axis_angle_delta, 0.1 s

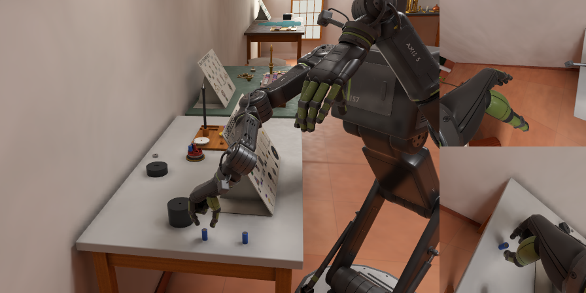R 632 -105 59, -1 0 -100, 61 -79 0, 16, tips 15 25 124, 15 68 126, 6 43 74, -10 40 66, -22 39 59. L 550 217 435, 0 0 -100, -100 0 0, 96, tips 15 12 123, 21 -106 124, 4 -106 125, -13 -107 122, -28 -104 102. Base. Camera 1148 733 708, -52 -76 -40, -82 58 -3

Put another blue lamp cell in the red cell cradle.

right position: 0.1 -0.1 0.0; gripper: 1.6; thumb: 0.0 0.0 0.0; index: -0.1 0.0 -0.1; middle: 0.0 0.0 -0.1; ring: 0.0 0.0 0.0; little: 0.0 0.0 0.0
left position: 0.0 0.0 0.0; rotation: 0.92 0.39 -0.04 0.1
base: 0.0 0.0 0.0
